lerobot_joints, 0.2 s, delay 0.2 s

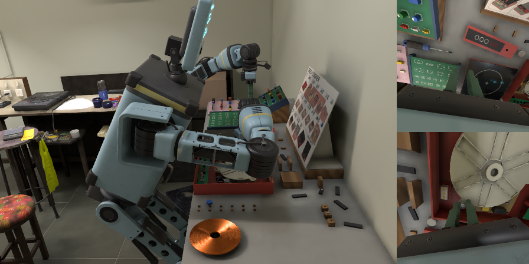R joints 108 10 -81 110 81 -101 167, 385 25 52, 0 0 -100, -93 -37 0, 15. L joints 128 75 -74 117 103 -110 45, 409 383 196, 0 0 -100, -1 -100 0, 21. Torso joints 360. Base. Camera 324 -1150 673, -11 91 -39, 99 9 -7
{"right_j1.pos": 108.5, "right_j2.pos": 9.7, "right_j3.pos": -80.5, "right_j4.pos": 109.6, "right_j5.pos": 81.4, "right_j6.pos": -100.7, "right_j7.pos": 166.6, "right_grip.pos": 14, "left_j1.pos": 127.5, "left_j2.pos": 74.7, "left_j3.pos": -73.6, "left_j4.pos": 117.0, "left_j5.pos": 103.2, "left_j6.pos": -109.8, "left_j7.pos": 44.5, "left_grip.pos": 19, "t1.pos": 359.9, "forward.pos": 0.0, "left.pos": 0.0, "turn_left.pos": 0.0}

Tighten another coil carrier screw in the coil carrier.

{"right_j1.pos": 113.5, "right_j2.pos": 12.2, "right_j3.pos": -81.4, "right_j4.pos": 109.8, "right_j5.pos": 86.2, "right_j6.pos": -98.9, "right_j7.pos": 158.2, "right_grip.pos": 14, "left_j1.pos": 127.6, "left_j2.pos": 74.6, "left_j3.pos": -73.5, "left_j4.pos": 117.1, "left_j5.pos": 103.2, "left_j6.pos": -109.9, "left_j7.pos": 44.7, "left_grip.pos": 19, "t1.pos": 359.7, "forward.pos": 0.0, "left.pos": 0.0, "turn_left.pos": 0.0}
